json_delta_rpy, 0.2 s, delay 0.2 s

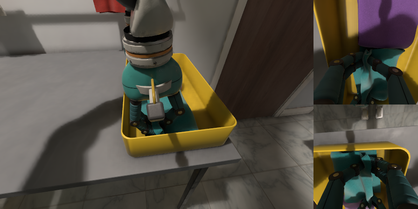R 366 -38 825, 3 -8 -100, 1 100 -8, 2, tips 0 -10 143, 12 10 145, -12 9 145. L 504 -33 826, 0 -8 -100, 0 -100 8, 6, tips 0 11 144, 12 -12 146, -12 -12 146. Base. Head -8 42. Camera 191 -12 1042, 74 -10 -67, -14 -99 0

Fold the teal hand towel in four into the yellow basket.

{"right": {"grip": 0.00}, "left": {"position": {"x": 0.6, "y": 1.2, "z": -0.1}, "grip": 0.00}}
